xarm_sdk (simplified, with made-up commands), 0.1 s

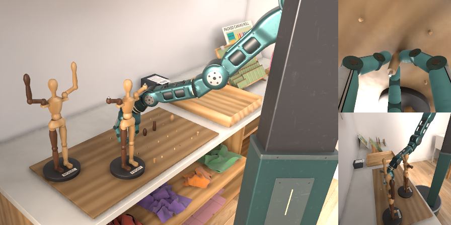R 259 516 40, -4 21 -98, -48 -86 -16, 15, tips 0 -15 153, 15 8 152, -13 8 153. Base. Camera -921 451 785, 88 -9 -46, -7 -100 6
arm.set_servo_cartesian([259.3, 515.8, 39.8, -170.7, 7.9, -28.1])
arm.set_gripper_position(86)
arm.move_thumb(0.0, -14.9, 152.6)
arm.move_index(14.7, 8.5, 152.5)
arm.move_middle(-13.4, 7.7, 152.9)
base.move(0.0, 0.0, 0.0)

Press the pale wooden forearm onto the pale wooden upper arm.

arm.set_servo_cartesian([259.4, 515.8, 39.6, -170.7, 7.9, -28.1])
arm.set_gripper_position(0)
arm.move_thumb(0.0, -9.9, 152.6)
arm.move_index(12.4, 7.4, 152.3)
arm.move_middle(-9.6, 5.4, 152.7)
base.move(-0.1, 0.0, 0.0)
